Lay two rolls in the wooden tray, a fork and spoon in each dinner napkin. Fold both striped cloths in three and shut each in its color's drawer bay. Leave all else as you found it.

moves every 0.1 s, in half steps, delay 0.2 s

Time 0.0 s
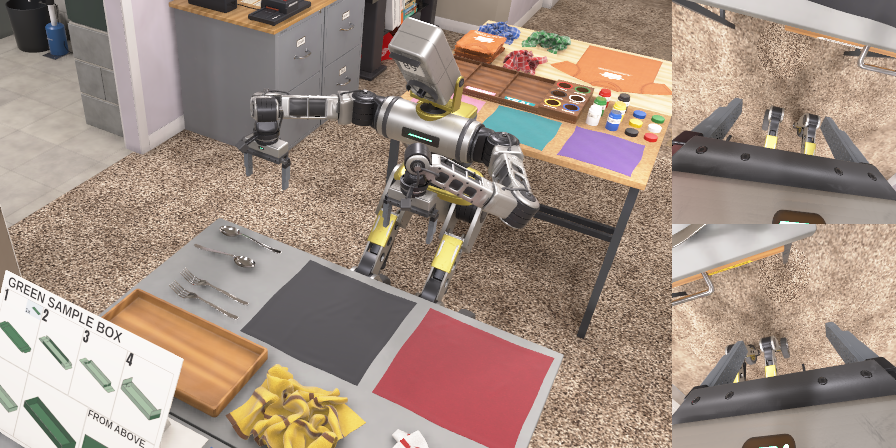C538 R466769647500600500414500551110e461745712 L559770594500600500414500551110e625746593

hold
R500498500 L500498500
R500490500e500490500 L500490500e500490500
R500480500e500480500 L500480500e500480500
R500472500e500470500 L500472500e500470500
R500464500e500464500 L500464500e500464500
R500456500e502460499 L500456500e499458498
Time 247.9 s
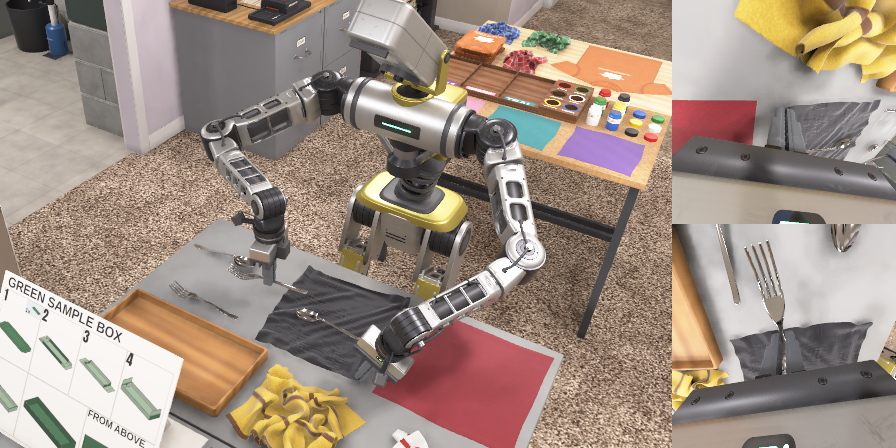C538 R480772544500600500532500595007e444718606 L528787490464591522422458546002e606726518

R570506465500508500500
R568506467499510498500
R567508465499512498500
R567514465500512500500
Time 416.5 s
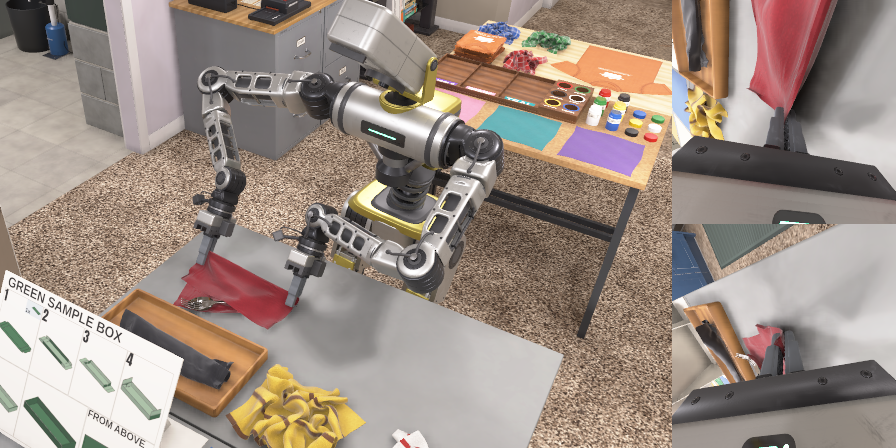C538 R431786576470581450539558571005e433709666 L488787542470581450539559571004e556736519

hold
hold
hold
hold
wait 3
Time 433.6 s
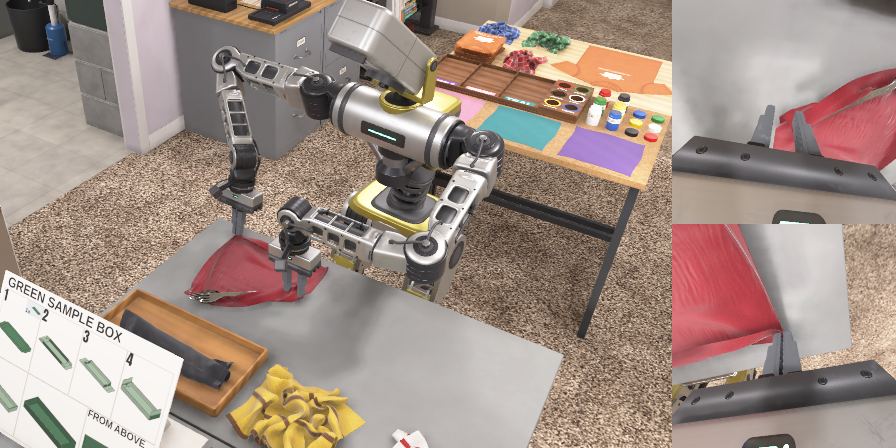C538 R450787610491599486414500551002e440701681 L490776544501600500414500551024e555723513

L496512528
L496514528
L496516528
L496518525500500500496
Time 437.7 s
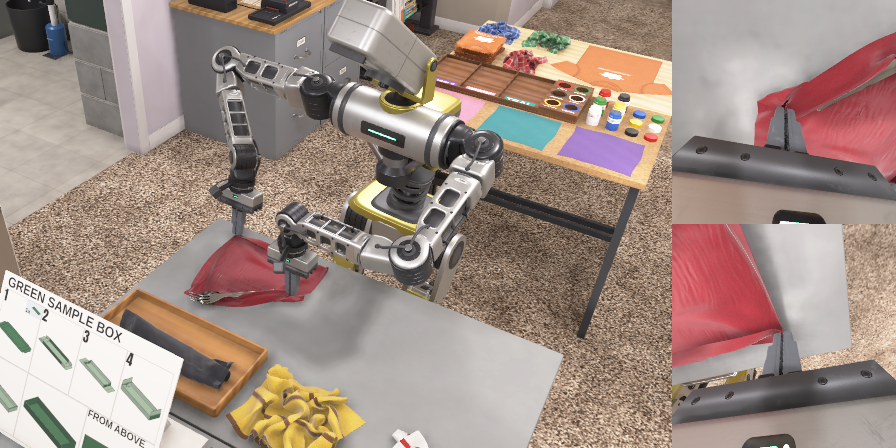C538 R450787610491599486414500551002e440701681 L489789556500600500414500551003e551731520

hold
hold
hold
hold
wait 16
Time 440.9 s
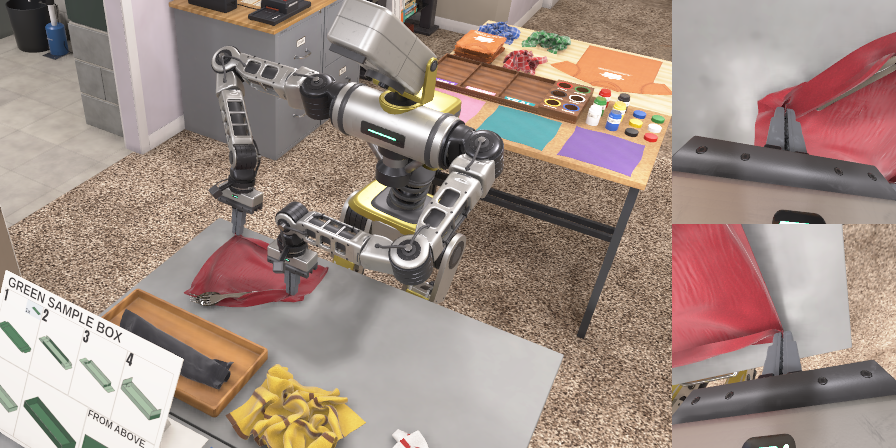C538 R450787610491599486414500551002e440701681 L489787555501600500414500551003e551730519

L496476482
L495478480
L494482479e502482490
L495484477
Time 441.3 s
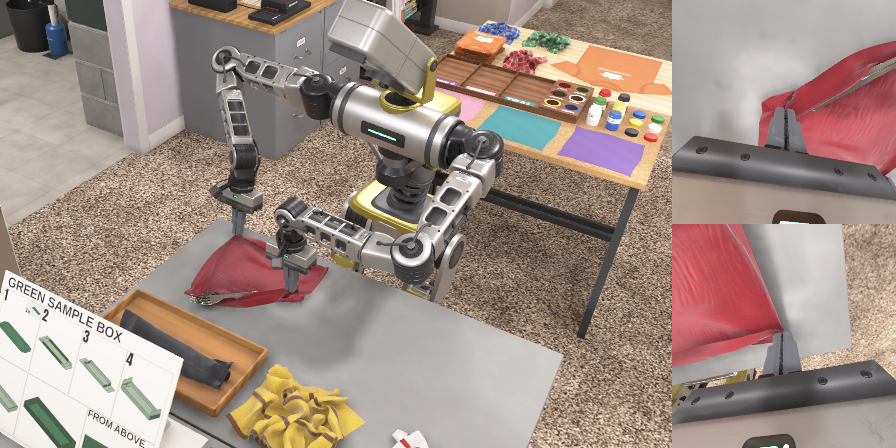C538 R450787610491599486414500551002e440701681 L488782552500600500414500551003e551727518

L495488480
L496494484
L497498491
hold
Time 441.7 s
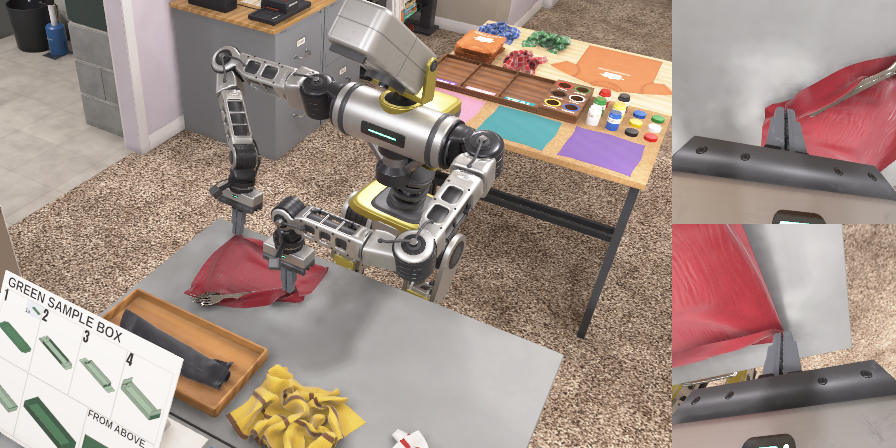C538 R450787610491599486414500551002e440700681 L487780547501600500414500551003e552725516

hold
hold
L499500493
L496500484
L494500476
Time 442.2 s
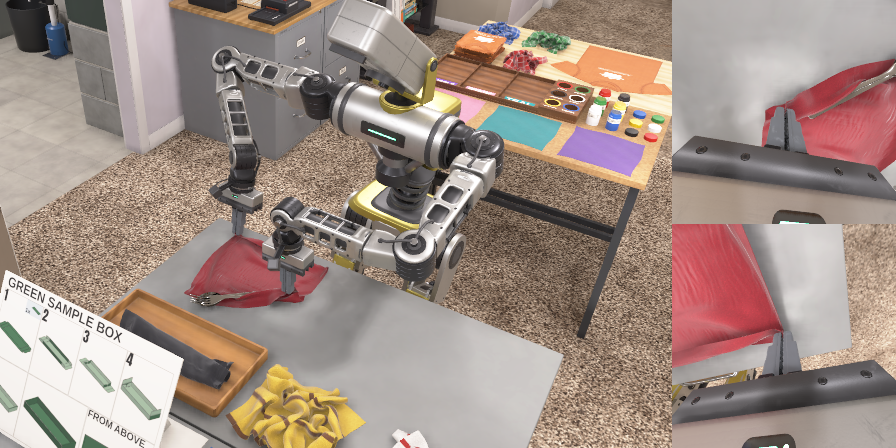C538 R450787610491599486414500551002e440700681 L486780547501600500414500551003e552725516

L492500469
L491500467
L490498466
L488498467
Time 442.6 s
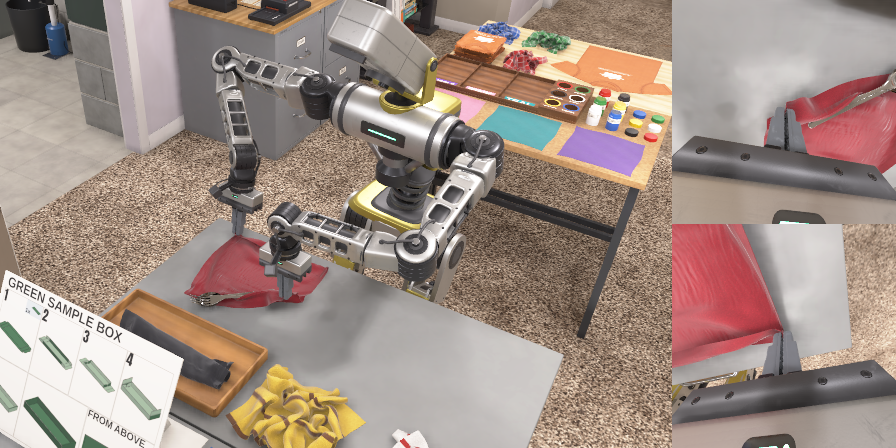C538 R450787610491599486414500551002e440700681 L485780540501600500414500551003e552724515

L487500468499500501500
L488506470
L488508470
L487512471
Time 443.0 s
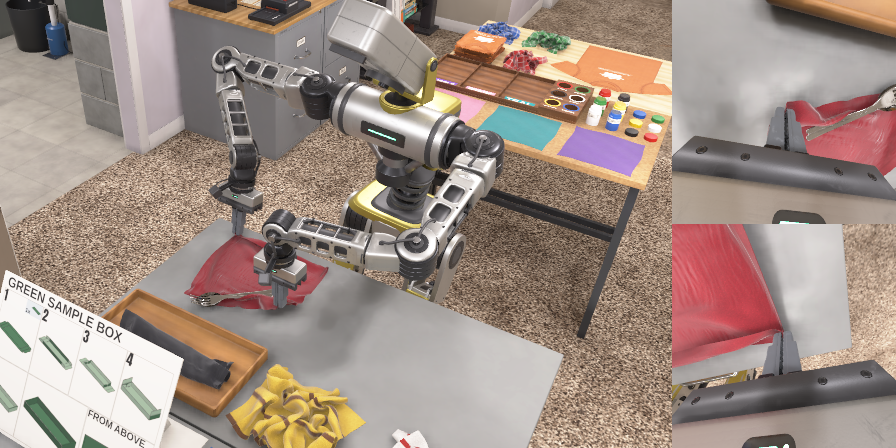C538 R450787610491599486414500551002e440700681 L482780533500600500414500551003e552723515

L487516471
L488518473
L487520474
L488520476
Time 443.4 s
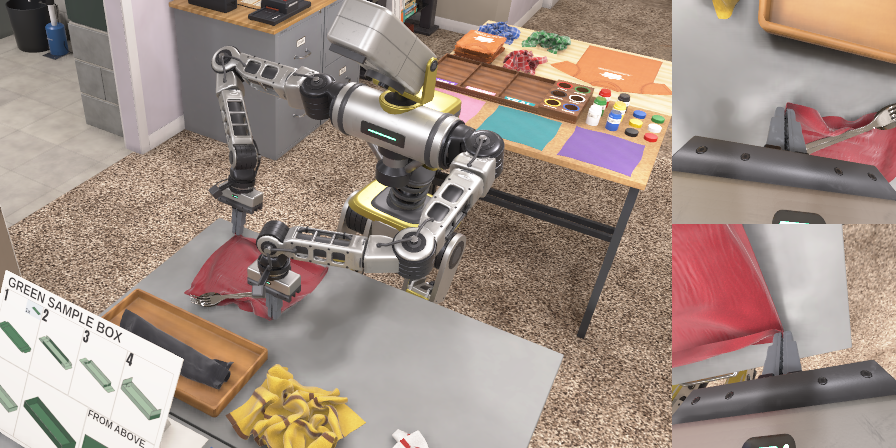C538 R450787610491599486414500551002e440700681 L479783527500600500414500551003e551723516

L489520477
L489516480
L492512486
L496506493
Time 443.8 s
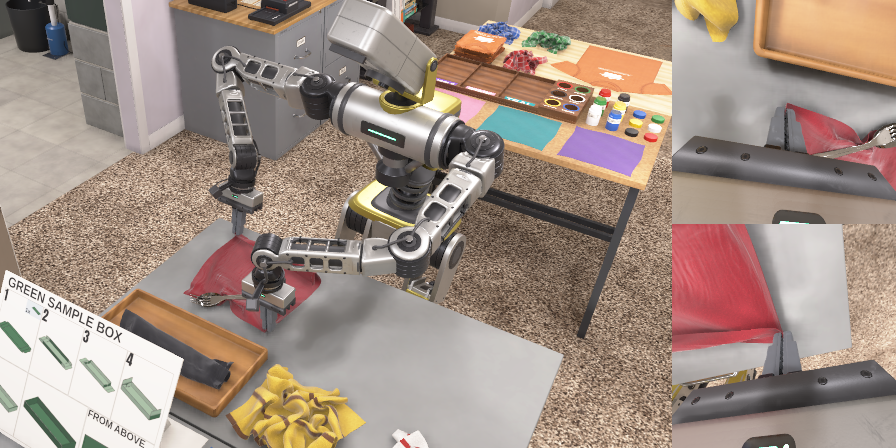C538 R450787610491599486414500551002e440700681 L477787522500600500414500551003e548724518

hold
hold
hold
hold
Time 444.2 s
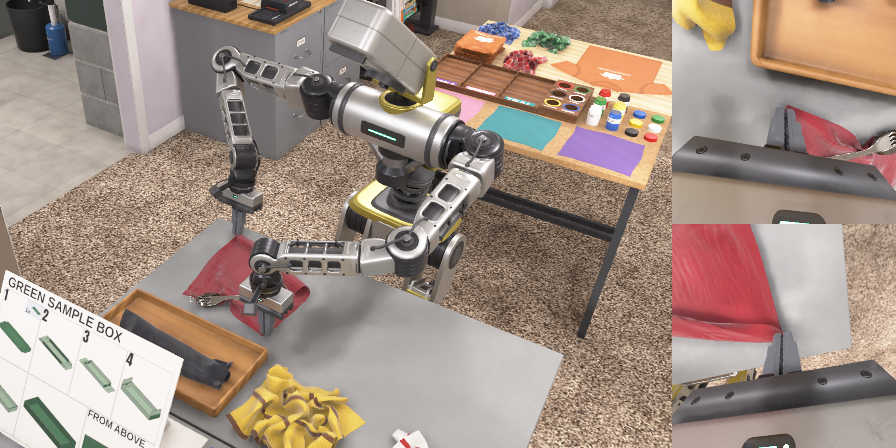C538 R450787610491599486414500551002e440700681 L476788521500600500414500551003e548725519

hold
hold
hold
hold
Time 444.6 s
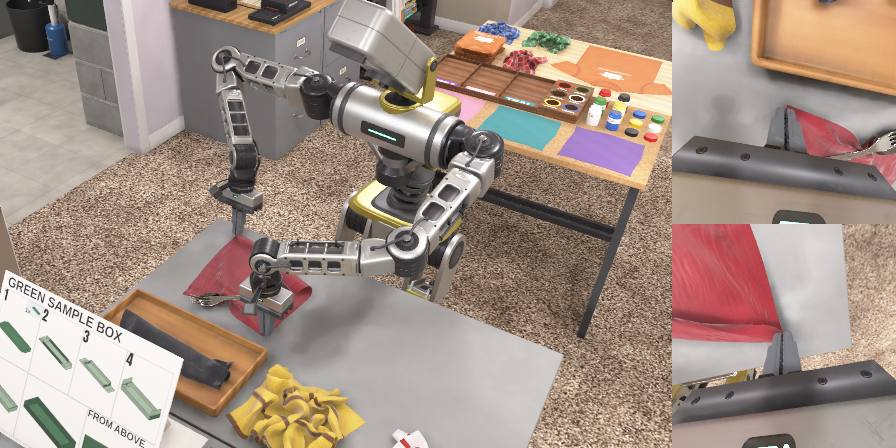C538 R450787610491599486414500551002e440700681 L476788521500600500414500551003e548725519

hold
hold
hold
hold
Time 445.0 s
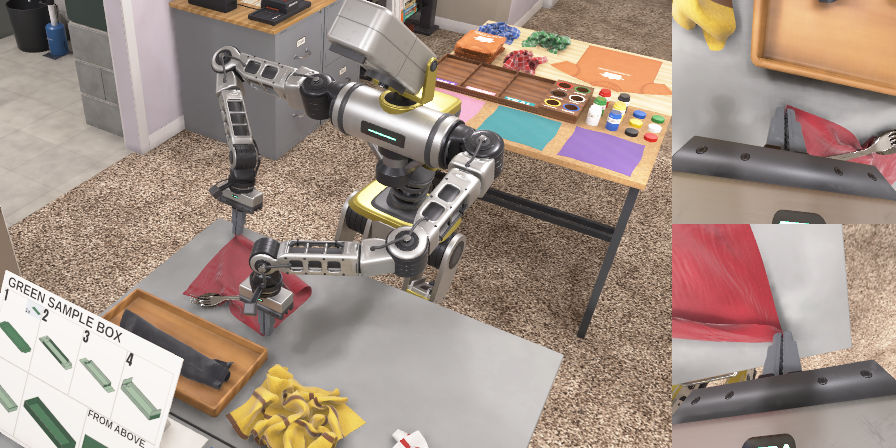C538 R450787610491599486414500551002e440700681 L476788521500600500414500551003e548725519

R499500501500500500515
R499500501500500500508
R496500501
R494500503
R494500503500500500507
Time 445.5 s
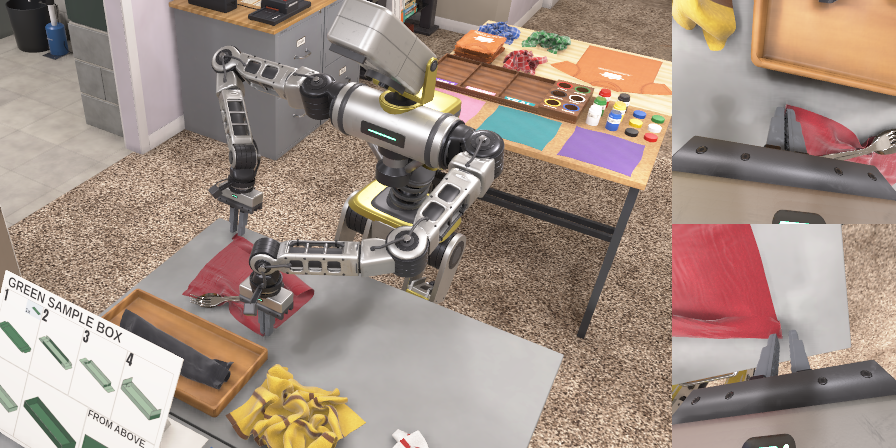C538 R449787611491599486414500551009e440700681 L476788521500600500414500551003e548725519

R497500503500500500511
R497500503
hold
hold
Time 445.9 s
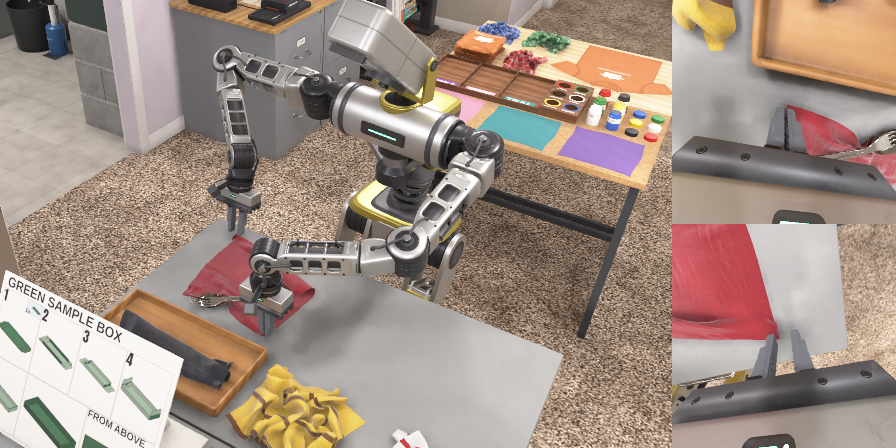C538 R448787611491599486414500551020e441700682 L476788521500600500414500551003e548725519

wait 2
R494486503500500500505 L500500500501500501500
R490468504500500500506 L500500500504500504500
R492454494501504499500 L500500500508500512500e523500484
R492448480503508497500 L500500500512500519500
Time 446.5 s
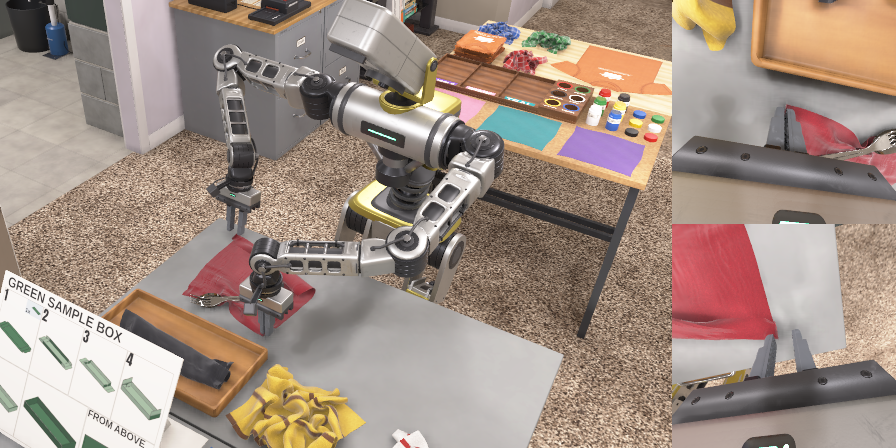C538 R447785612491599486414500552026e443699684 L476788521499600501414499551003e549725518

R493458457502516496500 L500500500511500520500
R493472440503522494504 L500500500511500520500
R493482432504524493500 L500498500511500517500
R496488429504526493500 L500498500511500514500
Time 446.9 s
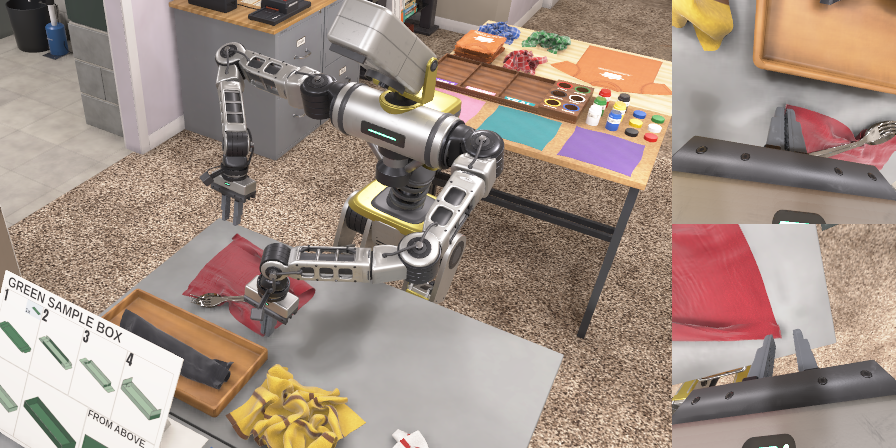C538 R446776605492599488419501559030e438700678 L476788521486599508415484551003e557727514

R498492428506526495500 L500500500510500513500
R499492429504526496500e467502413 L500500500507500513500
R502496429504526496500e474500417 L500500500507500513500
R505498429503524497503 L500498500507500510500
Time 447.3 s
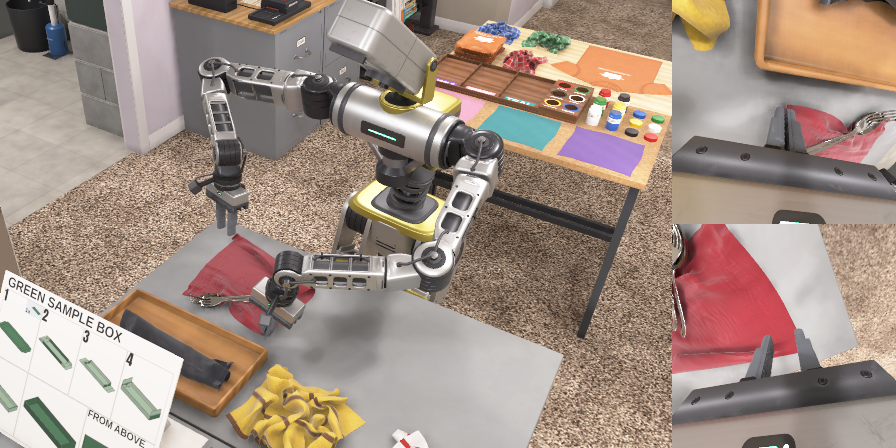C538 R445773590495600493433502574030e430703660 L476788521475596515418471549003e563730512

R512500431503524497500 L500498500505500509500
R515500431503522497500 L500500500505500509500
R519502433502522496500 L500500500504500507500
R520504431503522497500 L500498500504500507500
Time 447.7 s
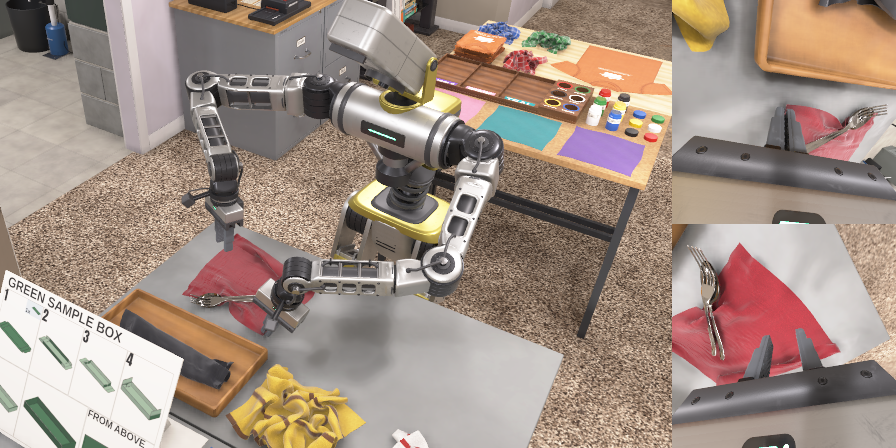C538 R447772574497600497448501585033e427705641 L476787521468593520421462548003e566732511

R523504431503520497500 L500498500504500507500
R523504431503520497505 L500500500503500506500
R525508433501524499500 L500500500503500503500
R526514437500524500500 L500498500503500503500
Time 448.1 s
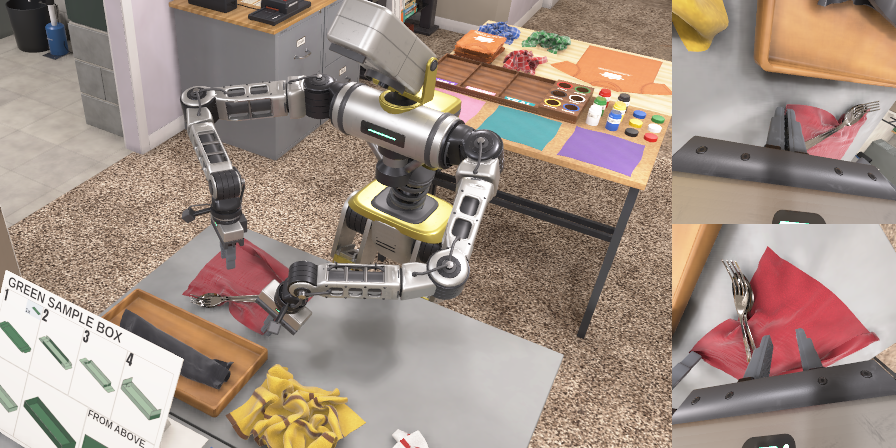C538 R451773559499600500462500593033e428707624 L476787521463590522423456546003e569733511

R518522455500518500497
R509526478500512500500
R503518492
hold
